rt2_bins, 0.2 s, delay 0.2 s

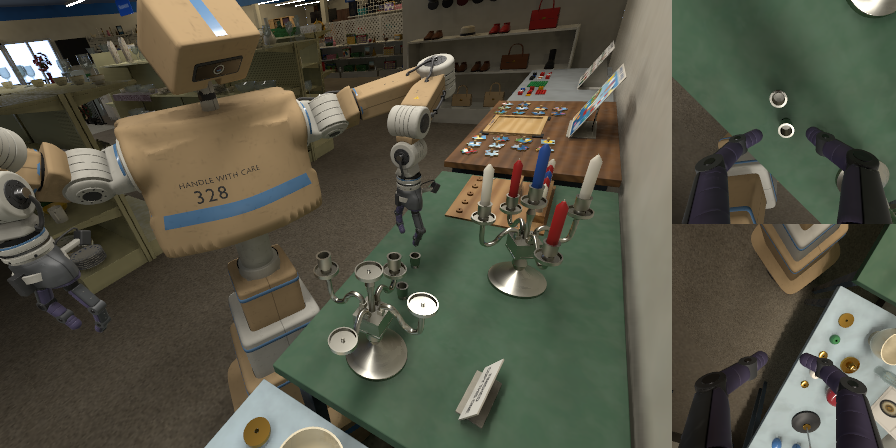R 288 -325 262, 0 0 -100, 62 78 1, 36, tips 0 -27 146, 0 26 146. L 241 380 122, 0 0 -100, 99 -11 0, 50, tips 0 34 146, 0 -33 146. Base. Camera 833 -77 637, -78 33 -53, 45 88 -12

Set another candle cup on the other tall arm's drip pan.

0 128 128 128 128 128 128 182 128 128 128 128 128 128 125 134 108 129 130 137 153 128 128 128 128 128 128 128 128 128
